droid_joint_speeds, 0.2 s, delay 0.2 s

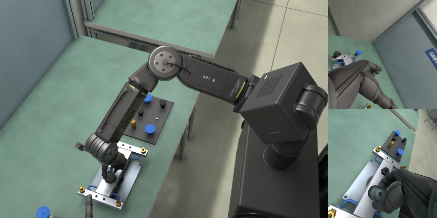R joints 107 8 -129 86 111 -70 172, 509 -35 920, 11 38 -92, -25 -88 -40, 34, tips 13 15 104, 20 61 105, 5 61 105, -9 36 47, -18 35 43. L joints 19 55 -15 142 27 -62 149, 501 180 1135, 63 -77 -6, -69 -60 41, 81, tips 13 10 103, 18 -89 104, 3 -89 105, -11 -90 102, -24 -88 86. Torso joints 739. Base. Camera 219 430 1942, 14 -59 -79, -97 -24 1

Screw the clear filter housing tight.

[0.00, 0.00, 0.00, 0.00, 0.00, 0.00, 0.00, 0.55, -0.013, -0.124, 0.030, 0.006, 0.064, 0.010, 0.001, 0.068, 0.020, 0.000, 0.000, 0.000, 0.000, 0.000, 0.000, 0.00, 0.00, 0.00, 0.00, 0.00, 0.00, 0.00, 0.00, 0.000, 0.000, 0.000, 0.000, 0.000, 0.000, 0.000, 0.000, 0.000, 0.000, 0.000, 0.000, 0.000, 0.000, 0.000, 0.000, 0.000, 0.000, 0.00]
